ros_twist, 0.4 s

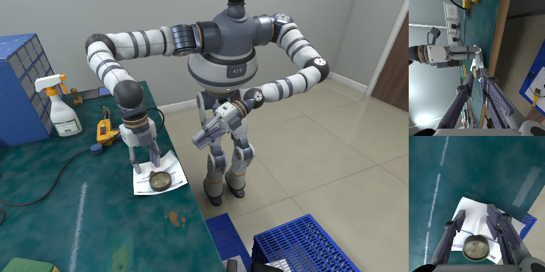R 376 -451 19, 0 -1 -100, -32 95 -1, 47. L 381 -281 62, 18 -92 -34, -6 33 -94, 14. Camera 909 -444 480, -76 26 -59, 35 94 -4

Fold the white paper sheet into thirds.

right_twist: {linear: {x: 0.000, y: 0.000, z: 0.000}, angular: {x: 0.00, y: 0.00, z: 0.00}}
right_gripper: {position: 0.047}
left_twist: {linear: {x: 0.031, y: -0.138, z: 0.030}, angular: {x: 0.00, y: 0.00, z: -0.13}}
left_gripper: {position: 0.014}
